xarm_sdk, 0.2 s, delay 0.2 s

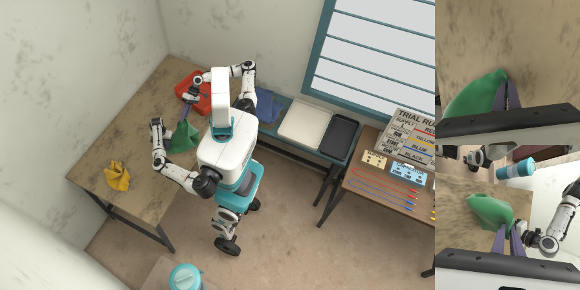R 429 -176 993, 9 75 -66, 14 65 75, 12. L 502 -54 816, -5 -1 -100, 98 20 -5, 5. Base. Camera -322 742 2596, 26 -45 -85, -90 -43 -4
right.set_servo_cartesian([428.8, -175.9, 992.8, 131.5, -2.9, 170.9])
right.set_gripper_position(82)
left.set_servo_cartesian([502.4, -54.5, 816.5, -176.9, 0.2, 101.4])
left.set_gripper_position(35)
base.move(0.0, 0.0, 0.0)

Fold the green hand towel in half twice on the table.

right.set_servo_cartesian([429.7, -176.8, 992.7, 129.8, -3.0, 171.2])
right.set_gripper_position(64)
left.set_servo_cartesian([501.4, -53.7, 813.5, -176.7, -0.1, 101.5])
left.set_gripper_position(43)
base.move(-0.1, 0.0, 0.0)
